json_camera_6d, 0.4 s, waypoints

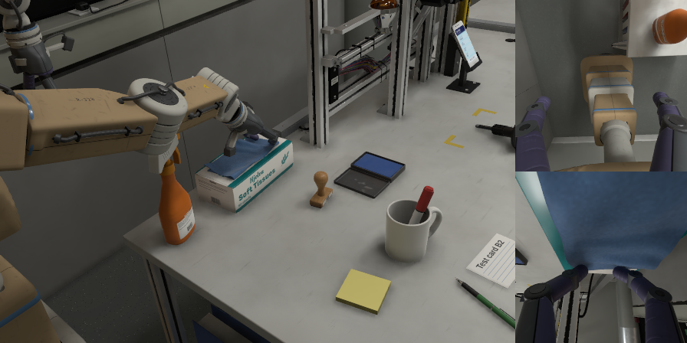R 12 -80 1213, 40 28 87, -85 -25 47, 31, tips 0 -25 146, 0 23 147. L -405 -109 985, 9 83 55, 75 31 -59, 126, tips 0 75 146, 0 -74 147. Camera 693, -9 -83 -55
{"right": {"position": [0.012, -0.080, 1.213], "rotation": [-0.347, 0.928, -0.136, -0.848, -0.249, 0.468], "gripper": 0.031, "thumb": [0.000, -0.025, 0.146], "index": [0.000, 0.023, 0.147]}, "left": {"position": [-0.405, -0.109, 0.985], "rotation": [0.660, -0.462, 0.592, 0.746, 0.314, -0.587], "gripper": 0.126, "thumb": [0.000, 0.075, 0.146], "index": [0.000, -0.074, 0.147]}}

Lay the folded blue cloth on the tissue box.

{"right": {"position": [0.014, -0.081, 1.216], "rotation": [-0.356, 0.928, -0.112, -0.834, -0.262, 0.486], "gripper": 0.030, "thumb": [0.000, -0.024, 0.146], "index": [0.000, 0.023, 0.147]}, "left": {"position": [-0.405, -0.109, 0.985], "rotation": [0.660, -0.463, 0.592, 0.746, 0.313, -0.587], "gripper": 0.126, "thumb": [0.000, 0.075, 0.146], "index": [0.000, -0.074, 0.147]}}
